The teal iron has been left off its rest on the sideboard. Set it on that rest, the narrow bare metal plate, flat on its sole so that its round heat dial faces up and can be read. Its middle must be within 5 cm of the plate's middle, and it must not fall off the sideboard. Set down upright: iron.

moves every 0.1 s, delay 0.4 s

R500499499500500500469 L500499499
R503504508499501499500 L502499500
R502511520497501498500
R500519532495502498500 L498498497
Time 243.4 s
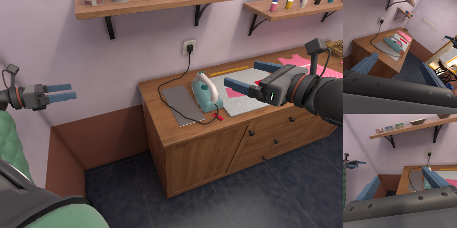C547 R546568352442524578580498560110e683582247 L417599372584522550555467423110e400677262

R501524541493503497500
R502528546491504495500
R503527546491504494500 L500499499
R503527545490505494500e484497536
R503528545489505494500
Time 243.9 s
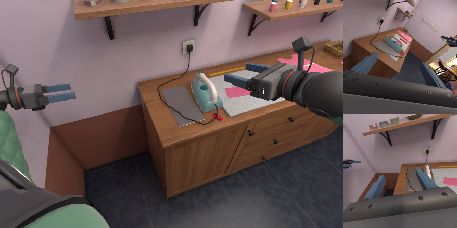C547 R546574362444529577581500559079e681582252 L417599372584522550555467423110e399677262

R503529544489505494500
R504529545489505494500
R504528544488505494500
R504528544488506494500
R504529542489506494500
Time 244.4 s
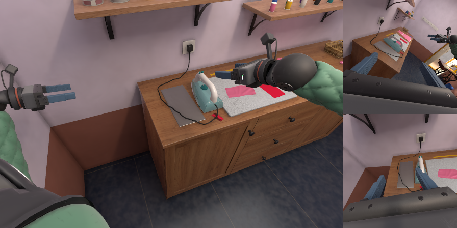C547 R548589387454549574585501553079e674580270 L417599372584522550555467423110e399677262

R503529543489505493500
R503529543489505494500
R502529542490505494500
R503530542491505494500
R502530542491504495500
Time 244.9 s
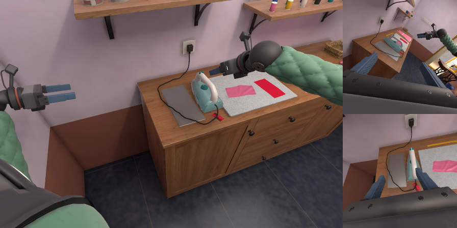C547 R550605410466567566590502544079e663575288 L417599372584522550555467423110e400677261

R501531540493503496500
R500532538494503497500
R499529531497502498500
R497525524499501499500
R498517515
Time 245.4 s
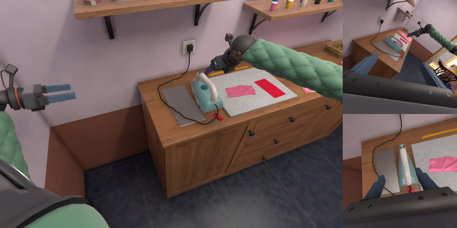C547 R551622433478581554593501537079e647574306 L417599372584522550555467423110e400677261

hold
R500499500
hold
hold
hold
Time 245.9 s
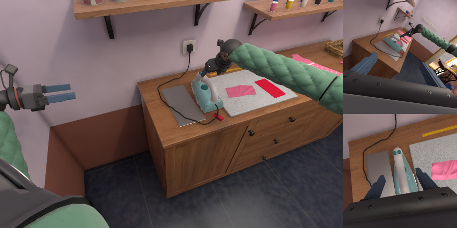C547 R550635447481584550594500535079e633579315 L417599371584522550555467423110e400677260

hold
R501497497
hold
hold
hold
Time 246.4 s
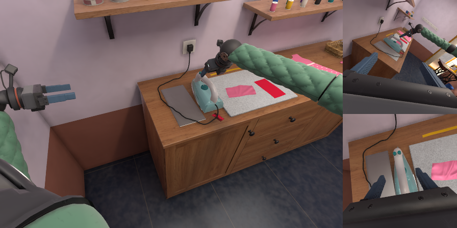C547 R549635447481584551594500535079e633579316 L417599371584522550555467423110e400677261

hold
R498512505
R496526511
R493535516
R493531518
R494527515
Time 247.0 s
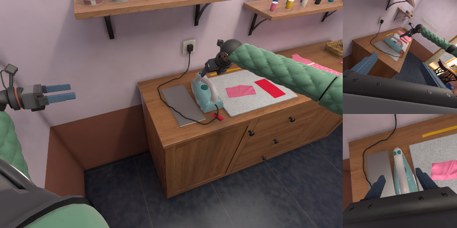C547 R550635447481584551594500535079e633579315 L417599371584522550555467423110e400677261

R495519511
R498509505
hold
hold
hold
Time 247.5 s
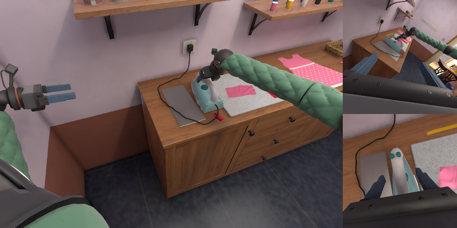C547 R547650455481584551594500535079e623587319 L418599371584522550555467423110e400677261

hold
hold
R500498499500500500460
R500498499500500500460
R500498499500500500460
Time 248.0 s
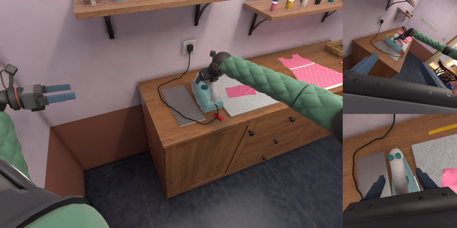C547 R546653457481584551594500535079e621588320 L418599371584522550555467423110e400677261

R501498498500500500460
R501498498500500500463
hold
R500491498
R499480497
R495468495
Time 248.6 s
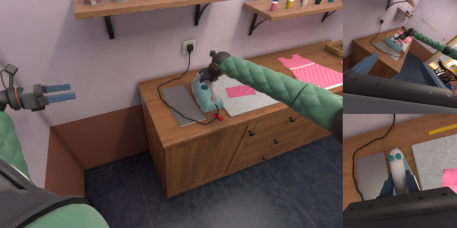C547 R546653457481584551594500535029e620588321 L418599371584522550555467423110e400677261

R490460493
R489464491
R494477494
hold
hold
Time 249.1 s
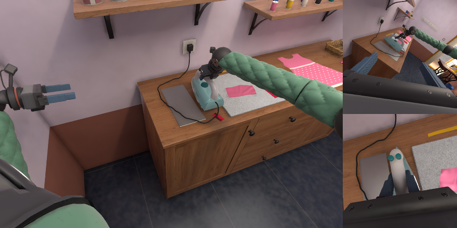C547 R544647455481585550594500535029e621586320 L417599371584522550555467423110e400677260

hold
hold
R500493497
hold
hold
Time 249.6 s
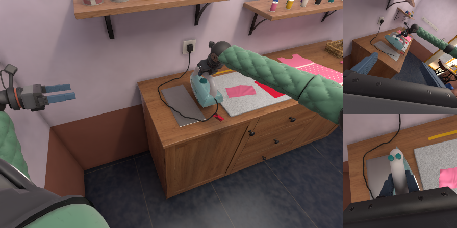C547 R542641454481584551594500535029e623582321 L418599371584522550555467423110e400677260

hold
hold
R489491492
R477488485e491497506
R466487479e489498507
R463490477e487502507
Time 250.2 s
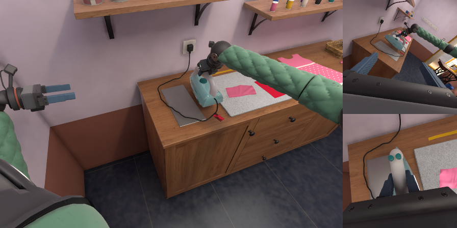C547 R542641454481584551594500535029e623582321 L418599371584522550555467423110e400677260

R462497477e485505507
R463503478e483507507
R469511481e483510506
R477516485e484514504
R489520490e487515502
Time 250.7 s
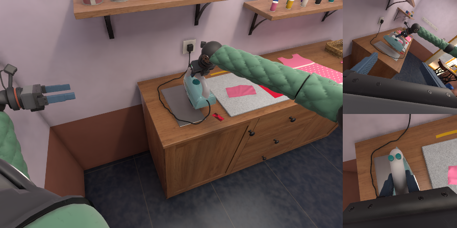C547 R530638448482584551594500535029e621581322 L417599371584522550555467423110e400677260

R496517494e489512502
R499512496e491508502
R500508496e491509502
R500501497e493505502
Re494502502
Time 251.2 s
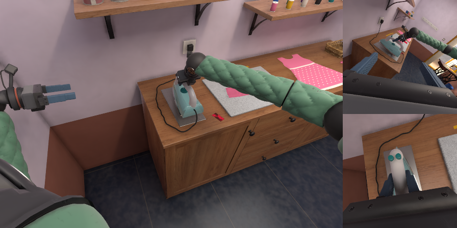C547 R516647440481584551594500535029e616587323 L418599371584522550555467423110e400677260

hold
hold
R501499499500500500540
R501499499500500500540
R501500498500500500540
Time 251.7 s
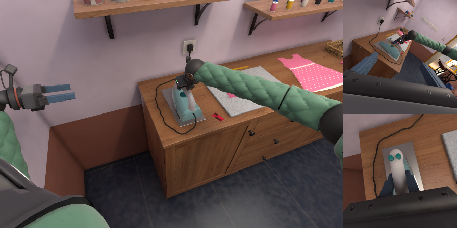C547 R516652440481584551594500535029e615589323 L418599371584522550555467423110e400677260

R500500498500500500520
hold
hold
R502496497
R505482489
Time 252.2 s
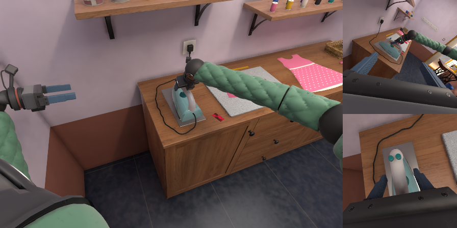C547 R516652440481584551594500535069e615590323 L418599371584522550555467423110e400677261

R508466480
R510456473
R511454471
R511455472
R509459475
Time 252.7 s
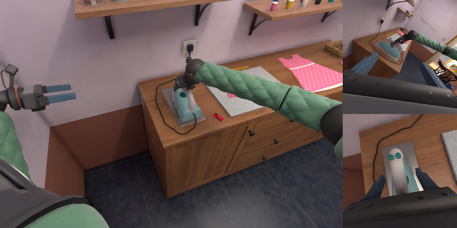C547 R516650439481584551594500535079e617589322 L418599371584522550555467423110e401677260

R505475484
hold
hold
L500498499
hold
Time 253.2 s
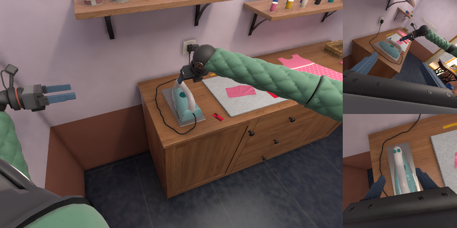C547 R521628426481584551594500535079e630578318 L418599371584522550555467423110e400677261

hold
R501497497
hold
hold
R500499499
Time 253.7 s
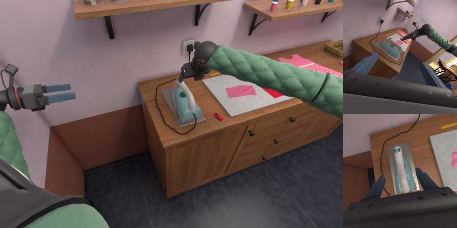C547 R521626425481584551594500535079e631577318 L418599371584522550555467423110e400677261

hold
hold
R501498498
hold
hold
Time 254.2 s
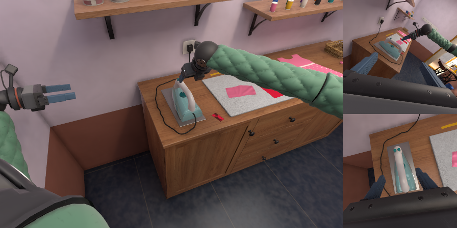C547 R521626424481584551594500535079e631577318 L417599371584522550555467423110e400677261

hold
hold
hold
hold
hold
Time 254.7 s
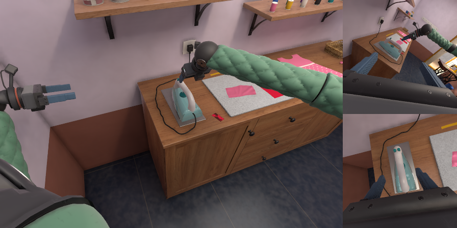C547 R522626424481584551594500535079e631577318 L417599371584522550555467423110e400677261

hold
hold
hold
hold
hold
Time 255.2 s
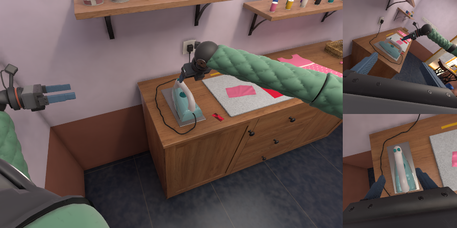C547 R522626424481584551594500535079e631577318 L417599371584522550555467423110e400677261

done
